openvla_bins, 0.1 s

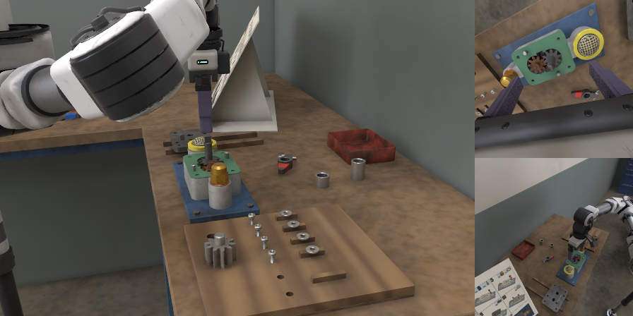R -55 -74 890, 3 93 36, -5 -36 93, 102. Base. Camera 383, -3 -93 -36

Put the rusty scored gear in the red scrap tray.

130 133 122 128 119 125 236 128 128 128
